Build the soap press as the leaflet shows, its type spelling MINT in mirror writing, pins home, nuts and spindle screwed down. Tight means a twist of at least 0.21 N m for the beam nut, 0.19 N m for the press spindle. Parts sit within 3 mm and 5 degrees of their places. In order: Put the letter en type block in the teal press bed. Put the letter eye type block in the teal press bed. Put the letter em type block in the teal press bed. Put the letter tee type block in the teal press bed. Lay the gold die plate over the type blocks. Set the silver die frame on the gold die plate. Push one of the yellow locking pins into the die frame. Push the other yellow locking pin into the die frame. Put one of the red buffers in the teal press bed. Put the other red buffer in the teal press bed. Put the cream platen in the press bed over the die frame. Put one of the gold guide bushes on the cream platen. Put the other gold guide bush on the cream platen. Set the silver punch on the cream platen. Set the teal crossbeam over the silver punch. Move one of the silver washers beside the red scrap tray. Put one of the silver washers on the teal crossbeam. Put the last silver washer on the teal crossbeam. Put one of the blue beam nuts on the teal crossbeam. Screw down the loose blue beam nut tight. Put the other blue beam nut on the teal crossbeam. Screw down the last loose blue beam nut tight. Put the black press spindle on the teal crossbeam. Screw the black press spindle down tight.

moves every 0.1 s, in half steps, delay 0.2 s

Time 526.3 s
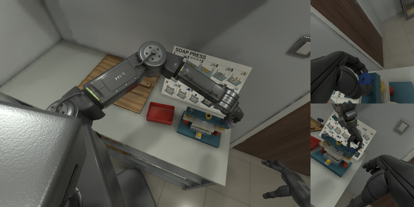C557 R593625261479596519532488594081t513490603i518589604m503590605r489590602l476588586e559611171 L590645322500600501402500482023t514478604i521444605m505441605r492464547l482465543e499581346

hold
hold
hold
Lt494469485i497513496m502518492
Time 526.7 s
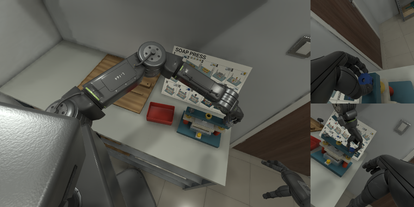C557 R593625261479596519532488594081t513490603i518589604m503590605r489590602l476588586e559611171 L590645321500600501401500486023t514478604i522444605m503441605r492464547l482465543e499581347

hold
hold
Lt493468486m499517493
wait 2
L494496506t496481494i498507498m500510496
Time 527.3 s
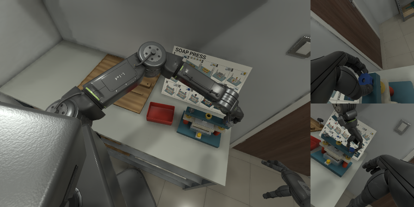C557 R593625261479596519532488594081t513490603i518589604m503590605r489590602l476588586e559611171 L590645321500600501401500486023t514479604i522445605m506441605r492464547l482465543e499581347

Lt500498500i500501500m501501500
L494494506t501501500i500499500m501499500
L494492503t500501500i500499500m501499500
L494486503t498502500i500499500m501498500
L496482501t499502500i500498500m500498500
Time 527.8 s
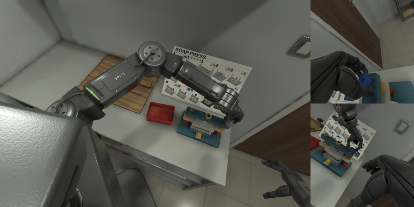C557 R594625261479596519532488594081t513490603i518589604m503590605r489590602l476588586e559611171 L590644322500600501401500486027t515481604i522443605m505440606r492464547l482465543e499581347

L497478500t498508500i499493500m500493500r500501502l500501502
L497478500i498490500r500502505l501501505
L497484500t499505500i499494500m500496499r500500504l500500503
Li499498500r500500502l500500502
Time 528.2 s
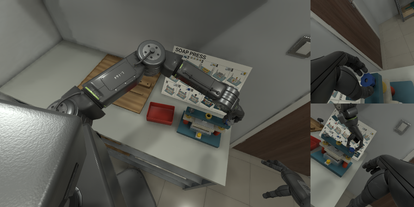C557 R593625261479596519532488594081t513490603i518589604m503590605r489590602l476588586e559611171 L590642322500600501401500486034t514484604i522439605m505436606r492465547l482466543e498580347

Lr500500502l500500501
hold
Ll500500501
Lr500500502l500500501
Ll500500501
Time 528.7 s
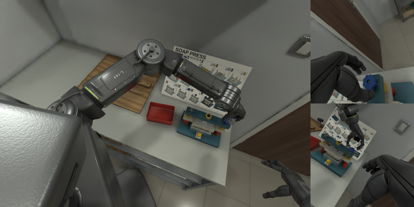C557 R593625261479596519532488594081t513490603i518589604m503590605r489590602l476588586e559611171 L590640322500600501401500486044t513489604i520433605m505432605r492466553l482466548e498579347

Lr500500502l500500501
L489494505500504500500
L474488516500510500500l501501502
L450484537500518500500e454490541
L425486560500524500500e428494561
L402494577500528500500e403498573
